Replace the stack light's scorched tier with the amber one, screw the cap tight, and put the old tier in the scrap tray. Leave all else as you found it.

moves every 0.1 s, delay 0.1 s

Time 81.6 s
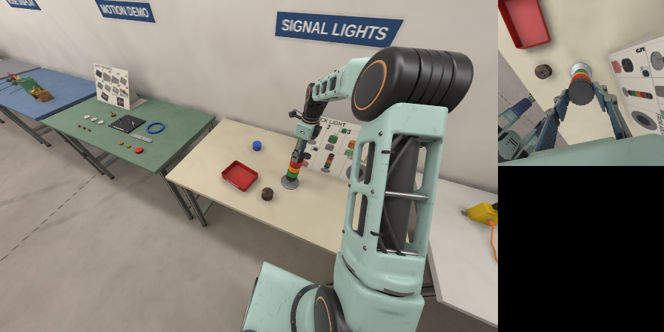C548 R560633388500600501568500573055e553525310

R500503500500559500500
R500503499500555499500e478502503
R500502500499534500500
R500502500499512500500
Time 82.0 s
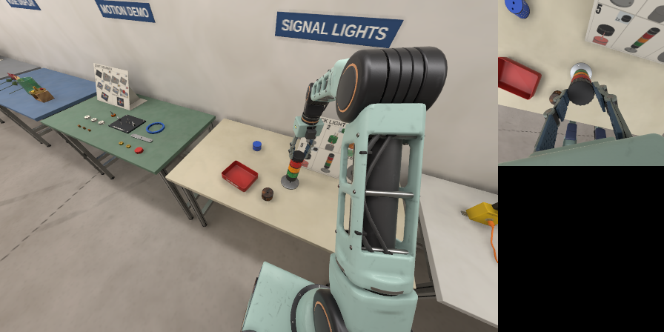C548 R560633388500600501600500502055e546525310

hold
hold
R500502499500500500513
hold
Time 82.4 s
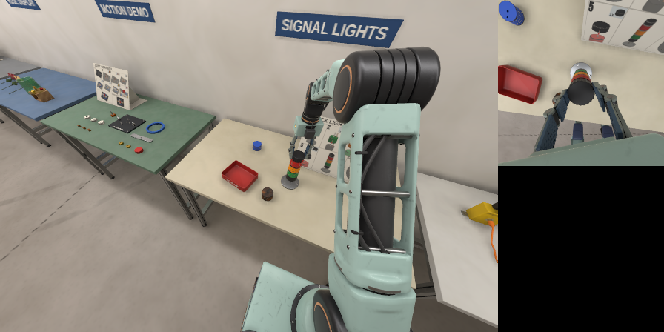C548 R560633388500600501600500497056e545525311

R500501500
hold
R500500500500496499500
R500500500500476500500
